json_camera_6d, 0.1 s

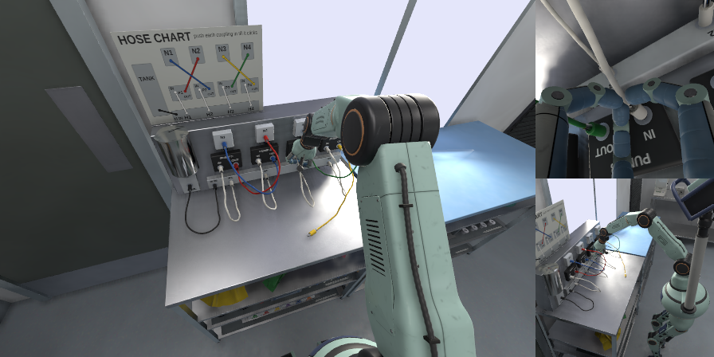R 128 -75 875, -11 35 93, -70 -70 18, 4, tips 0 -11 132, 12 2 132, -6 -1 132. Base. Head -15 45. Camera 696, 0 -71 -71
{"arm": {"position": [0.128, -0.075, 0.875], "rotation": [-0.710, 0.625, -0.326, -0.695, -0.696, 0.181], "gripper": 0.004, "thumb": [0.000, -0.011, 0.132], "index": [0.012, 0.002, 0.132], "middle": [-0.006, -0.001, 0.132]}, "base": [0.000, 0.000, 0.000], "head": [-0.262, 0.784]}

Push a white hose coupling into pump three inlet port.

{"arm": {"position": [0.123, -0.084, 0.881], "rotation": [-0.716, 0.633, -0.295, -0.685, -0.719, 0.119], "gripper": 0.000, "thumb": [0.000, -0.007, 0.129], "index": [0.000, 0.001, 0.127], "middle": [0.003, -0.001, 0.127]}, "base": [0.000, 0.000, 0.000], "head": [-0.264, 0.784]}
